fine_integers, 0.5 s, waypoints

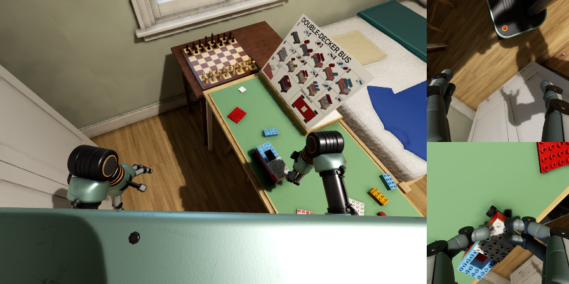R 361 -296 111, 0 -1 -100, -91 41 0, 18, tips 0 -18 129, 12 16 130, -12 16 130. L 259 258 196, 0 0 -100, -93 36 0, 126, tips 0 75 145, 12 -74 147, -12 -74 147. Base. Camera 116 3 816, 46 1 -89, 2 -100 0
36078,-29561,11131,16989,-26383,83,1778,0,-1848,12914,1152,1641,13024,-1151,1640,13022,25858,25809,19621,17719,-25899,-41,12610,0,7510,14547,1151,-7404,14656,-1152,-7403,14656,0,0,0

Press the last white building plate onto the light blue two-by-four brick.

27185,-47447,7597,10227,-29665,-15,1819,0,-1841,12930,1151,1586,13011,-1152,1585,13009,25788,25646,19656,17732,-25915,-63,12610,0,7513,14545,1152,-7405,14655,-1152,-7405,14655,-5,3,0
